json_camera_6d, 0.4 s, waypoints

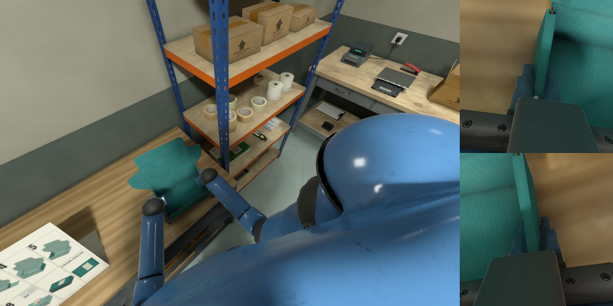R -150 145 942, -28 19 94, 82 -47 34, 13. L -353 249 853, -29 18 94, 82 -46 34, 13. Base. Camera 872, 0 -59 -81
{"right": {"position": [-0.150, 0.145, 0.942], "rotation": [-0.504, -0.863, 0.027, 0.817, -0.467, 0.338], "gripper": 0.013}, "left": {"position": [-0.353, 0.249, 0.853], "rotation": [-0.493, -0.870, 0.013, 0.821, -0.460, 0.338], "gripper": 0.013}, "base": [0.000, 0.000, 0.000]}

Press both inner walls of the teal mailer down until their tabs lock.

{"right": {"position": [-0.175, 0.177, 0.922], "rotation": [-0.381, -0.923, 0.048, 0.897, -0.356, 0.263], "gripper": 0.004}, "left": {"position": [-0.397, 0.250, 0.853], "rotation": [-0.371, -0.927, 0.057, 0.903, -0.346, 0.254], "gripper": 0.000}, "base": [0.000, 0.000, 0.000]}
